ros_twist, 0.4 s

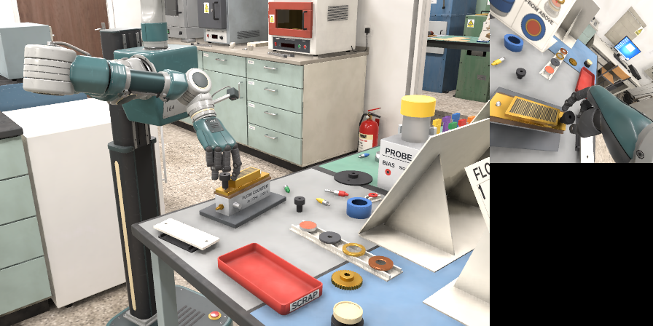R 438 -199 113, 0 0 -100, 93 -36 0, 6, tips -2 32 124, 32 61 125, 7 44 69, -10 41 62, -22 41 55. Base. Camera 1084 -1032 524, -54 77 -34, 82 57 -2

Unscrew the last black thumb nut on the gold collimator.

twist: {linear: {x: 0.000, y: 0.000, z: 0.000}, angular: {x: 0.00, y: 0.00, z: 0.00}}
gripper: {position: 0.015}
thumb: {thumb_x: 0.043, thumb_y: -0.005, thumb_z: 0.000}
index: {index_x: -0.037, index_y: 0.004, index_z: 0.000}
middle: {middle_x: 0.000, middle_y: 0.000, middle_z: 0.000}
ring: {ring_x: 0.000, ring_y: 0.000, ring_z: 0.000}
little: {little_x: 0.000, little_y: 0.000, little_z: 0.000}
cmd_vel: {linear: {x: 0.000, y: 0.000}, angular: {z: 0.000}}
